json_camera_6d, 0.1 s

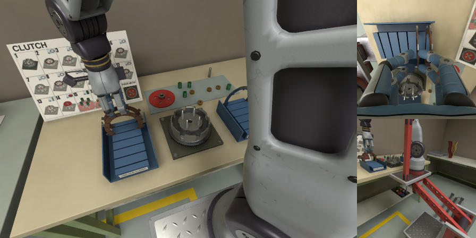R -192 -31 489, 0 66 75, -32 -71 62, 7, tips 19 -11 146, 18 11 147, -18 11 146, -18 -11 146. Base. Head -19 49. Camera 1373, 0 -65 -76
{"arm": {"position": [-0.192, -0.031, 0.489], "rotation": [-0.946, 0.242, -0.215, -0.324, -0.714, 0.620], "gripper": 0.007, "thumb": [0.019, -0.011, 0.146], "index": [0.018, 0.011, 0.147], "middle": [-0.018, 0.011, 0.146], "ring": [-0.018, -0.011, 0.146]}, "base": [0.000, 0.000, 0.000], "head": [-0.331, 0.857]}

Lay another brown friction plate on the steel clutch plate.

{"arm": {"position": [-0.193, -0.026, 0.495], "rotation": [-0.946, 0.245, -0.212, -0.324, -0.713, 0.622], "gripper": 0.007, "thumb": [0.019, -0.011, 0.147], "index": [0.018, 0.011, 0.147], "middle": [-0.018, 0.011, 0.146], "ring": [-0.018, -0.011, 0.146]}, "base": [0.000, 0.000, 0.000], "head": [-0.331, 0.857]}
